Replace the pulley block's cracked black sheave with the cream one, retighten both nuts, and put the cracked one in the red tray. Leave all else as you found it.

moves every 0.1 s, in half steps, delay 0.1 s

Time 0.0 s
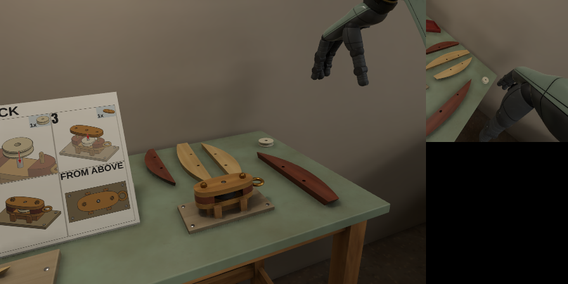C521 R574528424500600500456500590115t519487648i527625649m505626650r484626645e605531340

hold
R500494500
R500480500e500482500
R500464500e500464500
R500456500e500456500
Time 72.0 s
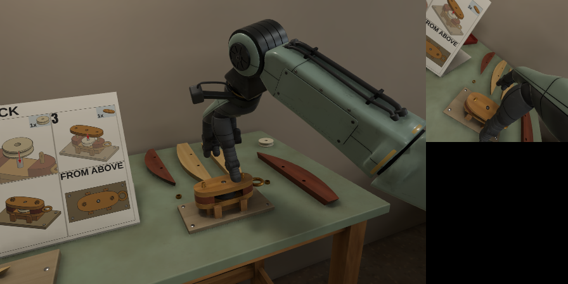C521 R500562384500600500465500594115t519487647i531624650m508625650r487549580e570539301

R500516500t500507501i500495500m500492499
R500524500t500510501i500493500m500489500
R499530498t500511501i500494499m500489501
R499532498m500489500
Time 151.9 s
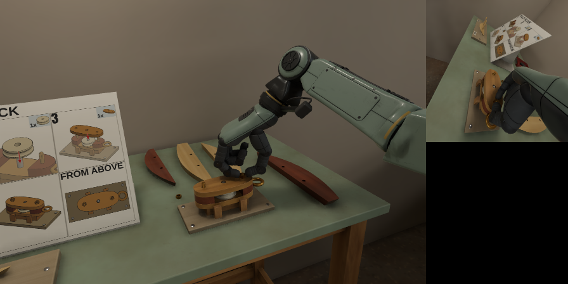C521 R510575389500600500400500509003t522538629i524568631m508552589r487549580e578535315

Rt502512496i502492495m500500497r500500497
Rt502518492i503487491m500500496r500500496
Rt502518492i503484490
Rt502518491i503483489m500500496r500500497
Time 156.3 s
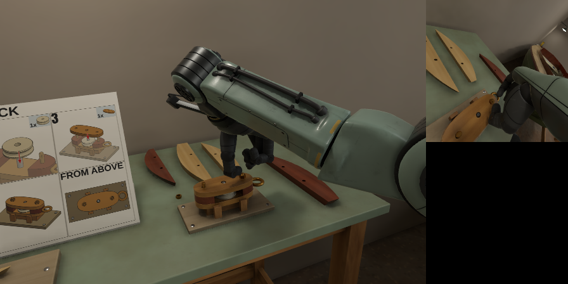C521 R512571386500600500573500568009t522536629i523577631m508552589r487549580e557531307

hold
hold
hold
hold
R483498507500484500500t501500500
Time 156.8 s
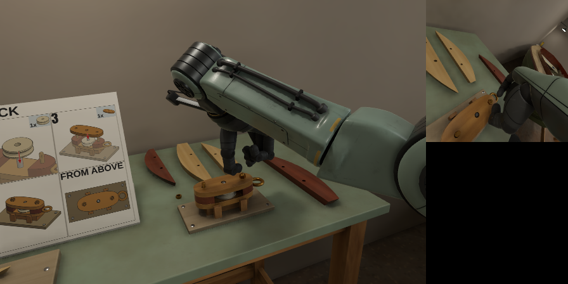C521 R512570386500600500573500568009t522536629i523577631m508552589r487549580e557531307

R464498514500464500500
R453498518500448500500
R447500521501438502500
R447500521501432502500
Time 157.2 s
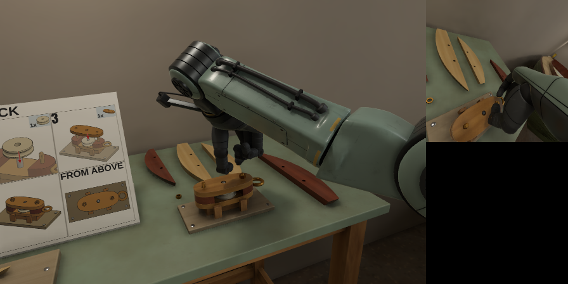C521 R506569388501600500555500583009t522536629i523577631m508552589r487549580e557531307

R451502519501430502500
R454502517501428502500
R455504518501428502500
R455506518501428502500
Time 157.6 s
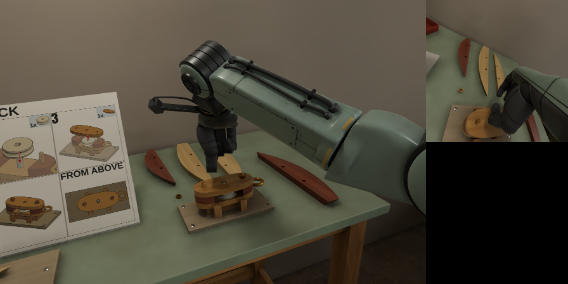C521 R495570393501600500505500600009t522536629i523577631m508552589r487549580e559532307

R455506518500428504500
R457508517500430504500
R459512516499432503500
R459516516501434502500
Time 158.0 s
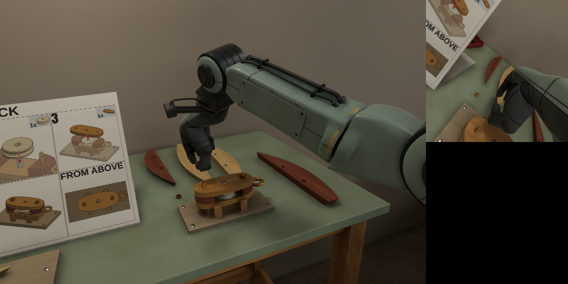C521 R485571397501600500453501588009t522536629i523577631m508552589r487549580e561531311

R460520515502436503500
R464526514499440503500
R471530514499446503500
R476532511499452503500
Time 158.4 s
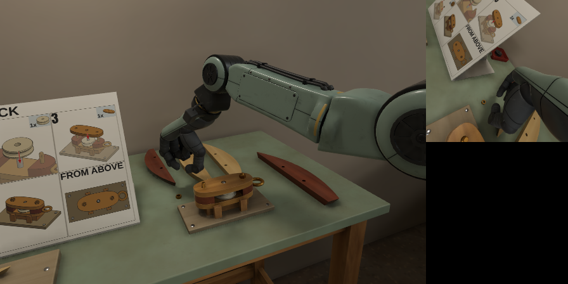C521 R476576400501600500417501556009t522536629i523577631m508552589r487549580e558524321

R487532505499462503500
R494526501499474503500
R500516500
R500504500501498502500
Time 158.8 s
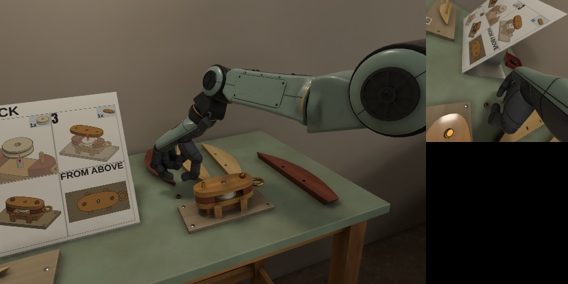C521 R472583401501600500404501528009t522536629i523576631m508552589r487549580e554516330

R500500500
hold
R499508498
R496534493500502500500
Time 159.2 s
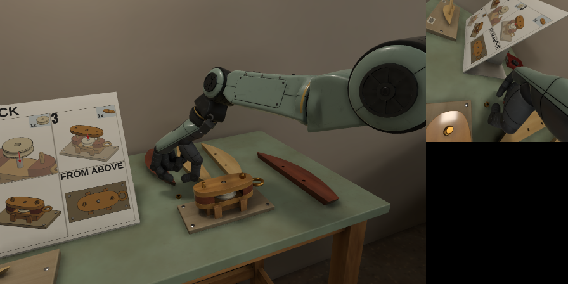C521 R472583402500600500404500528009t522536629i523577631m508552589r487549580e555516330

R496552489
R498546492500502500500
R499528498
R500512500
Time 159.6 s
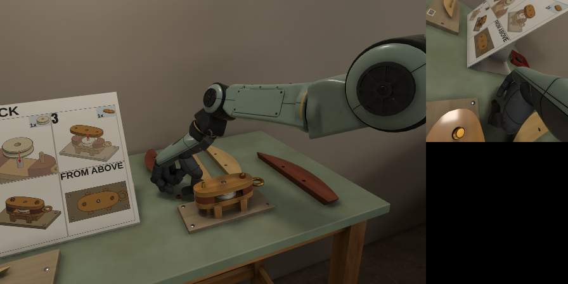C521 R472592400500600500404500529009t522536629i523576631m508552589r487549580e554515330

hold
hold
Rt500502500i501497500
Rt500505500i501495500
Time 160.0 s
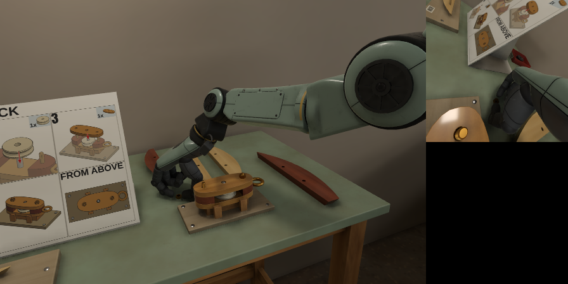C521 R472593400500600500404500529009t522536629i523576631m508552589r487549580e553515330

Ri501495500
Ri500495500
Ri500495500
Rt500501500i501495500
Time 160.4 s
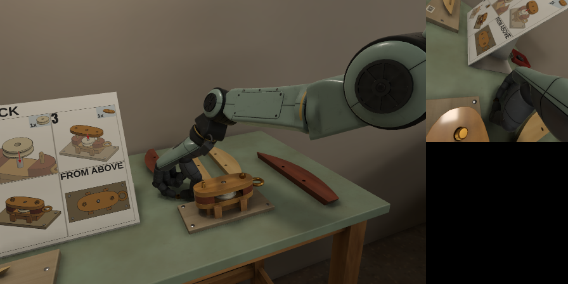C521 R472593400500600500404500529001t523541629i524570631m508552589r487549580e553515330

Rt500498500i500499500
Rt500501498i500498498m500500499r500500499
Rt500503498i500498498m500500496r500500496
hold
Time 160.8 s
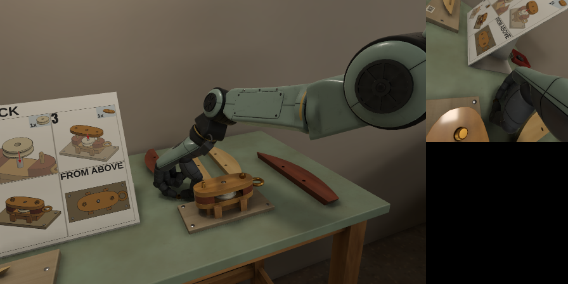C521 R472593400500600500404500529000t522540628i525568630m508552588r487549578e553515330

Rt500504499i500497499m500500496r500500496
Rm500500496r500500497
Rm500500496r500500497
Rm500500496r500500497
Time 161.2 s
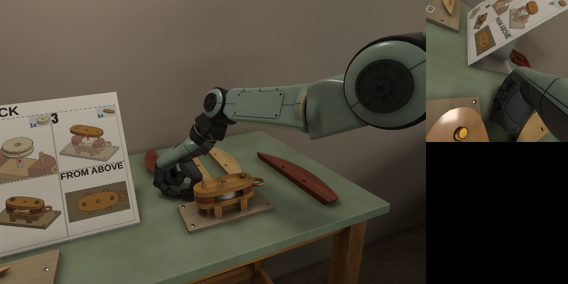C521 R472593400500600500404500529000t522541628i524568631m508552582r487549574e553515330

R499498498m500500497r500501497
R499494498
R500488500i501496498m500501498r500501498
R500484500
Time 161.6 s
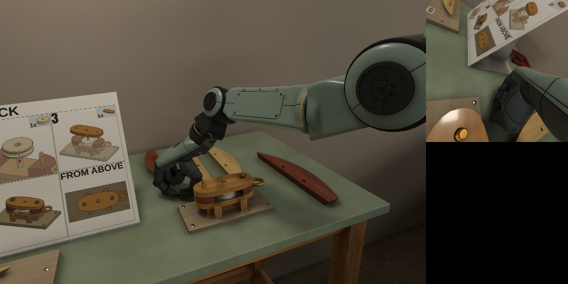C521 R472592400500600500404500529000t522541628i524568631m508553579r487550570e554515330

R500482500
R500482500
R500480500
R500478500
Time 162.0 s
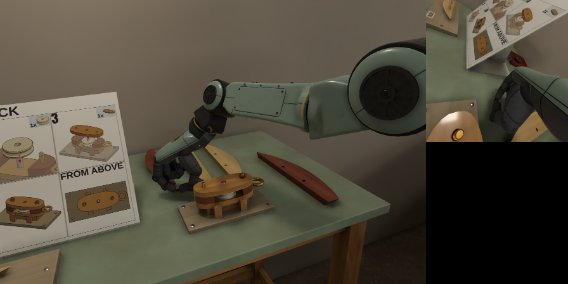C521 R472588400500600500404500529000t522541628i525568631m508553578r487550570e554517329

R500480500
hold
R500498500
hold
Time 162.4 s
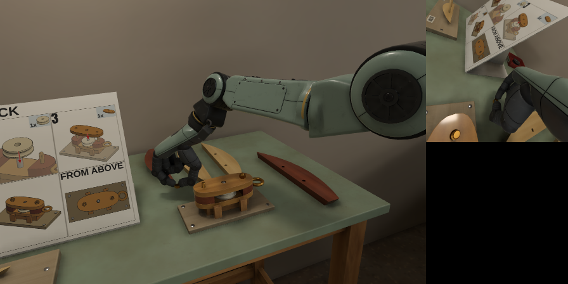C521 R472585400500600500404500529000t522541628i525568631m508553578r487550570e555517328

hold
R506476494500494500500
R513454486500488500500
R523448476500482500500
R533452465500478500500
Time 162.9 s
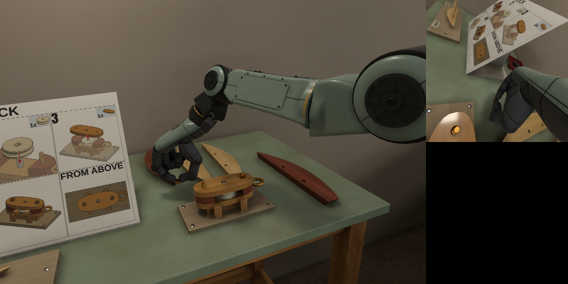C521 R473580399500600500403500525000t522541628i525568631m508553578r487550570e556519327

R538458458499476498500
R541466454497474499500
R542470453497474499500
R543476455497478499500
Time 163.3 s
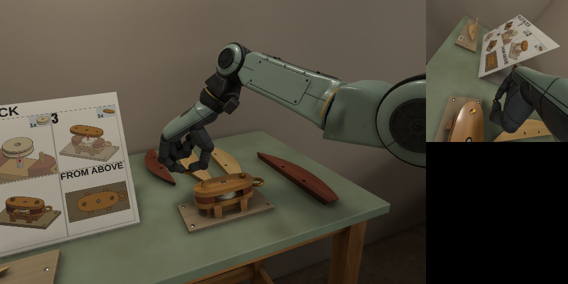C521 R481571390499600501400499508000t522541628i525568631m508553578r487550570e562525323

R535488464497484499500t501504499r500501499
R525502475498488497500
R513506486
hold
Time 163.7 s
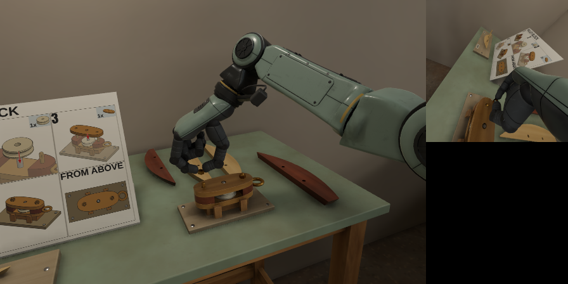C521 R488568382500600501400500495000t522541629i525568631m508553578r487551569e566529319

hold
hold
R501508497
R502518495
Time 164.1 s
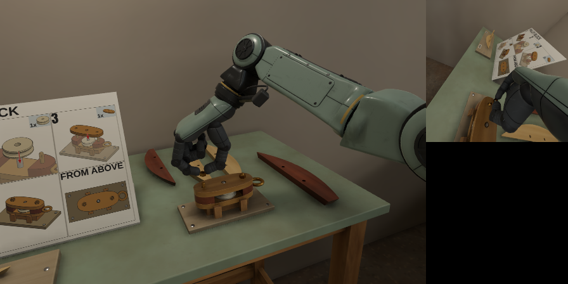C521 R489568381500600500400500494000t523541629i525568631m508553578r487551569e566529319

R502520495
R501516497
R500512500
R500508500
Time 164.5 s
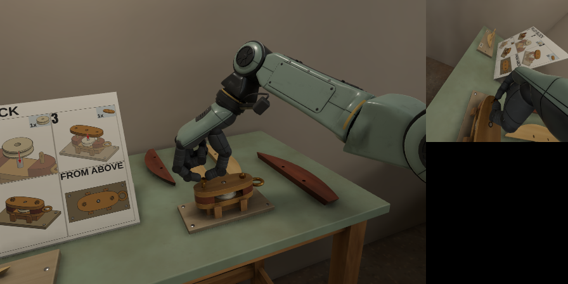C521 R489572381501600500400501494000t523541629i525568631m508553578r487551569e567530318

R500506500
R500506500500504500500
R502504499500526500500
R503500498501550502500
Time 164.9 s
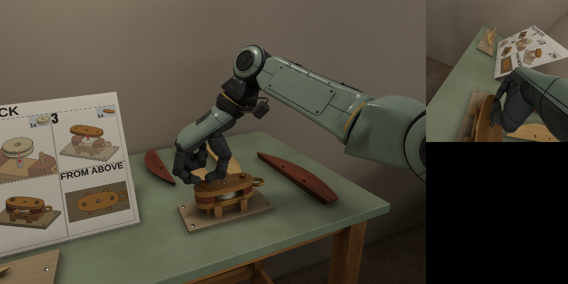C521 R489574381500600500400500495000t523541629i525568631m508553578r487551569e567530318

R503500498501562502500
R503502498500566500500
R503502498500568500500
R503502498500566500500
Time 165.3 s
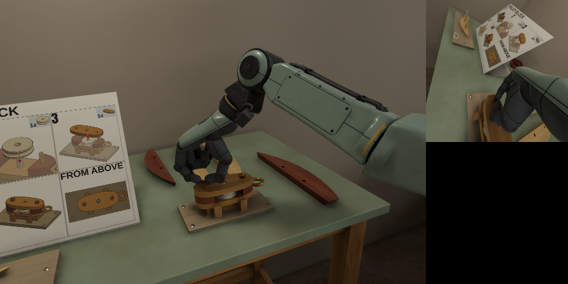C521 R490574381500600500407500538000t522542629i525568631m508553578r487551569e571536308

R503502498502566499500
R502502496502564499500
R502502496502562499500
R502500496500544500500
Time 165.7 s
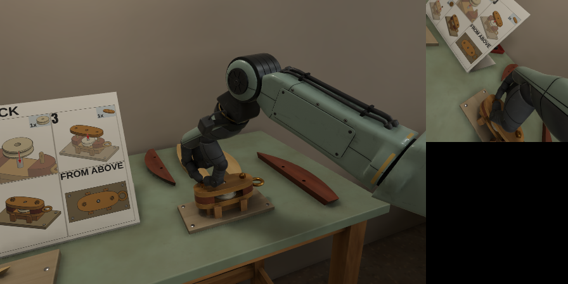C521 R490574381500600500437500578000t523542629i525568631m508553578r487551569e571539301

R501500497500518500500
hold
hold
Rt501502499i500497499
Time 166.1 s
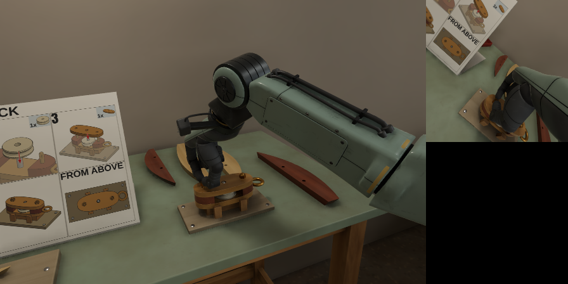C521 R490574381499600500453500589000t523542629i525568631m508553578r487551569e569539299

Rt500501500i500499500
Rt500499500i500501500
hold
Rt500498500i500501500
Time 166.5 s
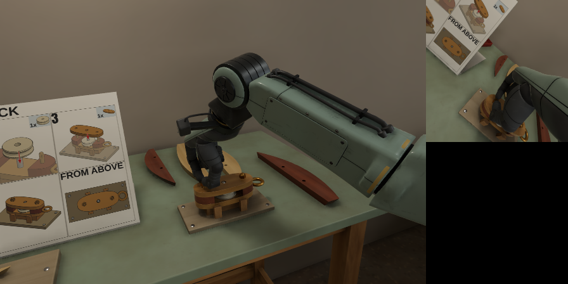C521 R490574381500600500453500588000t523542629i524569631m508553578r487551569e569539299

Rt500498500i500502500
Rt500496500i500504500
Rt500495500i499506500m500499504r500499504
Rt500497500m500500507r500499506
Rm500499508r500498508
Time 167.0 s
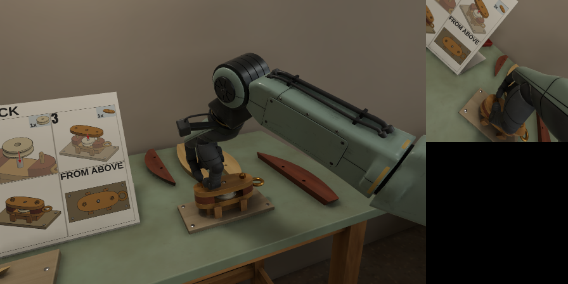C521 R490574380500600500453500588007t522538629i524573631m508553579r487551570e569539299

R497502499i500501499m500500507r500499506
R488506491r500499504
R483506482r500500502
R494504478m499500501r500500502
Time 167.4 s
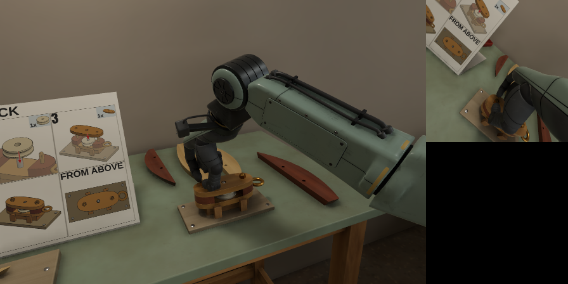C521 R489574380500600500453500588009t522536629i524576630m508552588r487549578e569539299

R509502479r500500501
R517500493m500500501
R518498508
R524500514
